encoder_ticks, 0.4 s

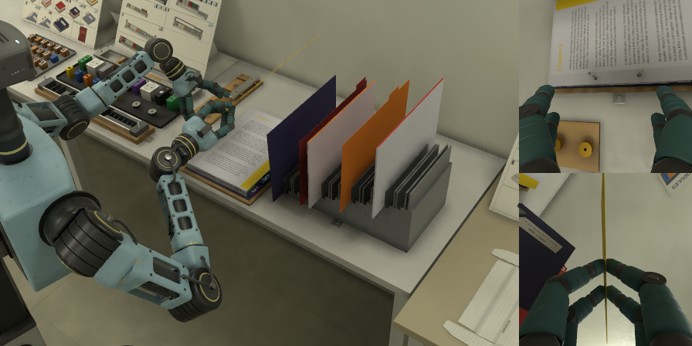R joints 30 16 -57 117 -38 -57 14, 550 28 264, 96 26 6, -23 69 69, 0, tips 18 -5 130, 19 5 130, -19 6 130, -19 -5 130. L joints 45 27 -15 68 57 -87 16, 635 260 95, 32 -44 -84, -94 -23 -24, 112, tips 19 66 131, 19 -66 131, -19 -66 131, -19 66 131. Torso joints 673. Base. Camera -123 -1065 1211, 42 61 -67, 79 -62 -7
2394,2228,1404,3375,1614,1397,2211,0,18,-5,130,19,5,130,-19,6,130,-19,-5,130,2562,2358,1876,2820,2696,1063,2231,112,19,66,131,19,-66,131,-19,-66,131,-19,66,131,673,0,0,2048

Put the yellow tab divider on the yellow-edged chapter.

2260,2158,1390,3241,1361,1509,2588,0,18,17,115,19,-30,102,-19,-30,102,-19,30,102,2562,2358,1876,2819,2696,1063,2231,112,19,66,131,19,-66,131,-19,-66,131,-19,66,131,674,0,0,2048
